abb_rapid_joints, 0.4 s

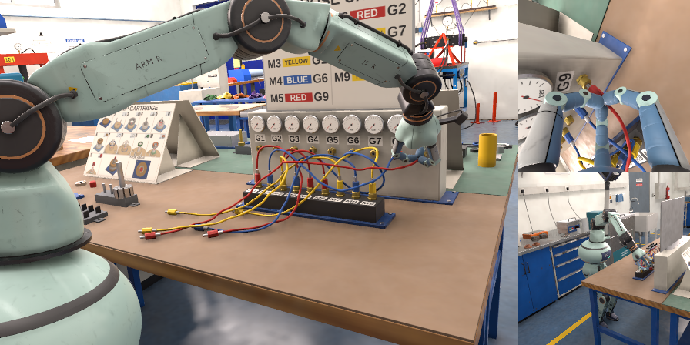R joints 35 60 49 45 45 121, 690 -360 924, 60 13 -79, -80 9 -59, 2, tips 0 -8 131, 9 2 135, -10 2 135. Torso joints 280. Base. Camera -315 -592 1179, 80 55 -25, 55 -83 -9
MoveAbsJ [34.9,60.4,49.2,45.3,44.9,121.4], vmax, fine, tool0;
g_MoveTo 1.9;
Set_thumb [0.0,-8.3,130.5];
Set_index [8.6,1.7,135.3];
Set_middle [-9.7,1.8,135.1];
Set_torso [280.0];
Set_base [0.0,0.0,0.0];

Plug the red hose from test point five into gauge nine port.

MoveAbsJ [34.4,62.4,45.0,43.7,46.1,123.9], vmax, fine, tool0;
g_MoveTo 0.0;
Set_thumb [0.0,-4.7,128.6];
Set_index [-6.4,-3.6,124.2];
Set_middle [5.3,-3.3,124.1];
Set_base [0.1,0.0,0.0];
